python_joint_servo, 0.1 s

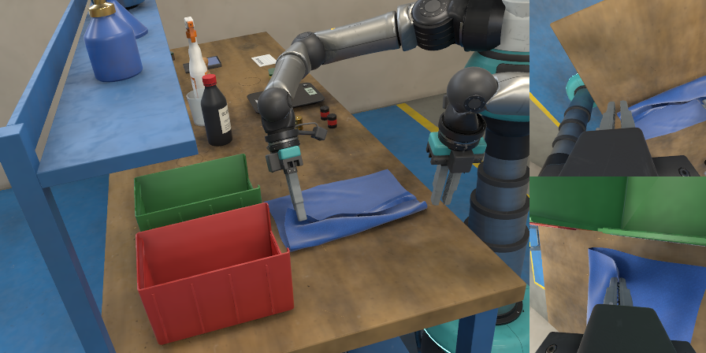R joints 57 73 -62 93 95 -62 57, 457 -315 25, 32 34 -88, -60 -65 -47, 2. L joints 86 14 -81 83 -82 91 -80, 398 -54 93, -16 -18 -97, 52 -85 7, 8. Torso joints 255. Camera 1175 119 622, -70 -50 -51, -52 85 -12
right.servo_j([0.992, 1.266, -1.082, 1.619, 1.662, -1.089, 0.992])
right.gripper.move(0.002)
left.servo_j([1.506, 0.248, -1.419, 1.450, -1.437, 1.590, -1.399])
left.gripper.move(0.008)
torso.move(0.255)

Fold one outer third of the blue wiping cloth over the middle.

right.gripper.move(0.001)
left.servo_j([1.502, 0.221, -1.424, 1.470, -1.457, 1.584, -1.502])
left.gripper.move(0.009)
